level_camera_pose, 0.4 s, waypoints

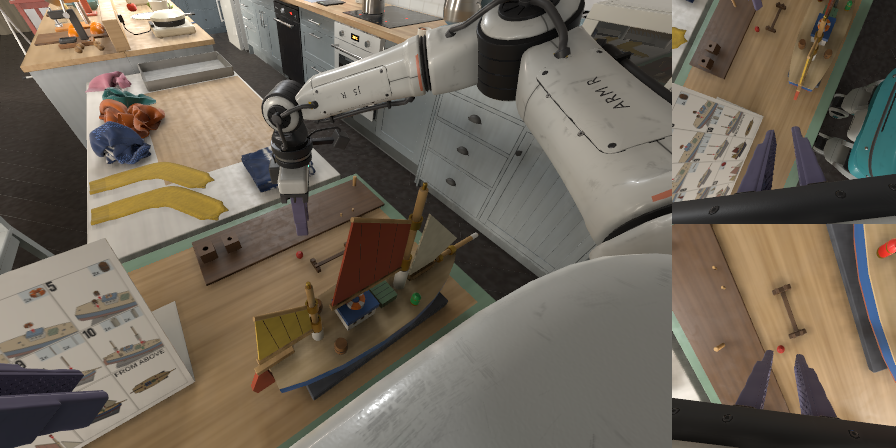R -73 446 419, 1 100 0, 5 0 -100, 32. L -214 259 50, 13 96 25, 89 0 -45, 24. Base. Head -32 47. Camera 577, 0 73 68, 100 0 0
R482611355501600500505500400032 L446565262513596525589500455024 B500500500 E500500

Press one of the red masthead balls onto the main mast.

R477628355500600501505501400032
